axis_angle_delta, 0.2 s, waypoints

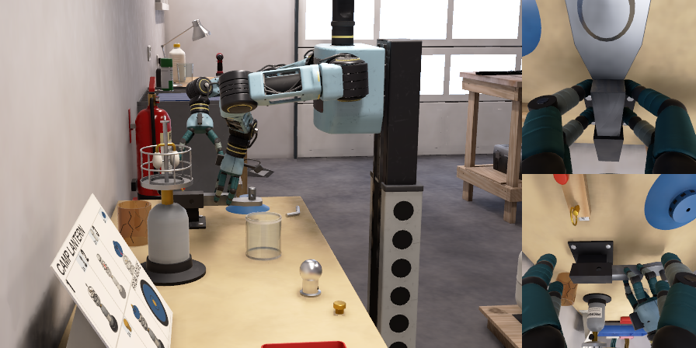R 462 -211 177, -1 42 -91, -100 -4 0, 112, tips 19 -66 131, 19 66 131, -19 66 131, -19 -66 131. L 392 -65 80, 28 -1 -96, -3 100 -2, 25, tips 19 20 130, 19 -21 131, -19 -21 131, -19 20 131. Base. Camera 369 1998 614, -4 -97 -22, -100 4 0

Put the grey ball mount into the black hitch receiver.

right position: -0.1 0.0 0.0; ring: 0.0 0.0 0.0
left position: 1.5 0.1 0.4; rotation: -0.02 -0.66 0.75 0.3; gripper: 1.0; thumb: 0.0 -2.9 -1.4; index: 0.0 4.0 -2.4; middle: 0.0 4.0 -2.4; ring: 0.0 -3.9 -2.4
base: 0.0 0.0 0.0
